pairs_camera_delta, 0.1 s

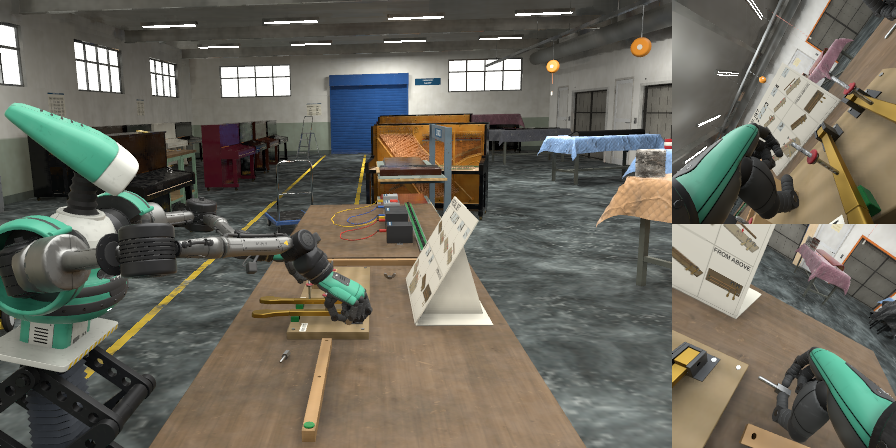R 32 223 1343, 4 93 35, 99 1 -14, 2, tips 18 34 107, 18 56 108, 7 45 63, -10 43 56, -22 42 51. L -51 139 1630, 58 69 43, -81 54 22, 16, tips 17 -25 106, 17 -68 107, 6 -44 74, -10 -40 66, -22 -39 60. Base. Camera 1376, -2 -98 -18

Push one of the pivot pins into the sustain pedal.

R: position x=+2 y=-2 z=+48 rotation rx=+0.3 ry=-2.1 rz=-0.6 grip=-1 thumb thumb_x=+0 thumb_y=+10 thumb_z=-4 index index_x=+2 index_y=-11 index_z=-8 middle middle_x=+0 middle_y=+0 middle_z=+1 ring ring_x=+0 ring_y=+0 ring_z=+0 little little_x=+0 little_y=+0 little_z=+0 | L: position x=-1 y=+6 z=+1 rotation rx=+0.4 ry=+2.8 rz=-0.6 grip=+1 thumb thumb_x=+0 thumb_y=+0 thumb_z=+1 index index_x=+0 index_y=+0 index_z=+0 middle middle_x=+0 middle_y=+0 middle_z=+0 ring ring_x=+0 ring_y=+0 ring_z=+0 little little_x=+0 little_y=+0 little_z=+0 | base forward=+0 left=+0 turn_left=+0.0
